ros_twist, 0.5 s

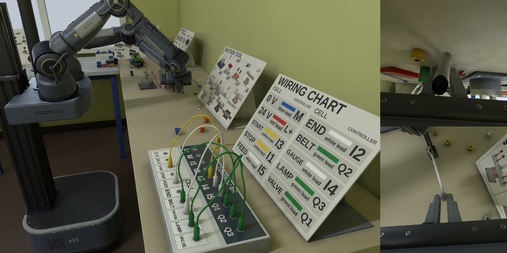R 589 -124 865, 13 63 -76, 98 -21 0, 11. L 591 181 798, 1 77 -64, -100 1 0, 21. Base. Camera 306 -1377 1267, 24 88 -42, 97 -26 0

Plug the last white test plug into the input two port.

right_twist: {linear: {x: 0.000, y: 0.000, z: 0.000}, angular: {x: 0.00, y: 0.00, z: 0.00}}
right_gripper: {position: 0.000}
left_twist: {linear: {x: 0.000, y: 0.000, z: -0.002}, angular: {x: 0.00, y: 0.00, z: 0.00}}
left_gripper: {position: 0.000}
cmd_vel: {linear: {x: 0.000, y: 0.000}, angular: {z: 0.000}}
